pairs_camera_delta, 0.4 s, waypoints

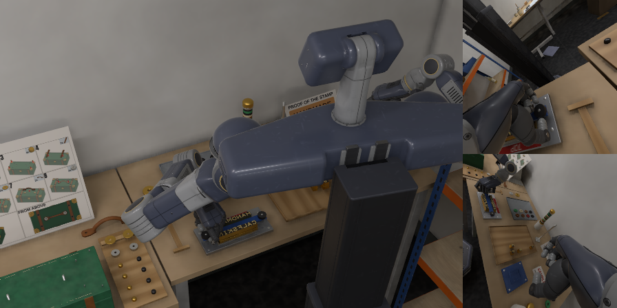R 438 -102 1695, -1 75 66, -90 -29 32, 20, tips 17 22 106, 17 71 107, 6 44 75, -10 40 66, -22 39 60. L -73 247 1715, -1 75 66, -58 -54 61, 20, tips 16 -22 106, 17 -71 107, 6 -43 74, -10 -40 66, -22 -39 60. Base. Camera 2147, 0 -75 -66

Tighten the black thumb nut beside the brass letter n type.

R: position x=+0 y=+0 z=+0 grip=-1 thumb thumb_x=+0 thumb_y=+1 thumb_z=+0 middle middle_x=+0 middle_y=+0 middle_z=+0 ring ring_x=+0 ring_y=+0 ring_z=+1 little little_x=+0 little_y=+0 little_z=+0 | L: position x=-2 y=-28 z=-27 rotation rx=+0.2 ry=-7.1 rz=-6.8 grip=+1 thumb thumb_x=+0 thumb_y=+0 thumb_z=+0 index index_x=+0 index_y=+0 index_z=+0 middle middle_x=+0 middle_y=+0 middle_z=-1 ring ring_x=+0 ring_y=+0 ring_z=+0 little little_x=+1 little_y=+0 little_z=+0 | base forward=+0 left=+0 turn_left=+0.0
